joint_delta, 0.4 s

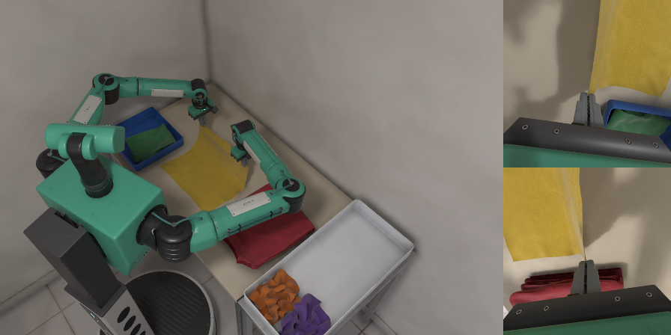R joints 82 32 -92 92 -98 84 -12, 624 -135 148, 0 0 -100, 95 -31 0, 2. L joints 91 24 -107 69 -84 75 117, 720 159 146, 0 0 -100, -95 31 0, 2. Torso joints 710. Base. Camera -297 -754 1543, 52 33 -79, 53 -85 0

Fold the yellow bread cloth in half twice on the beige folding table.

R500511500578493510566503 L518563492620483495557498 B500500500
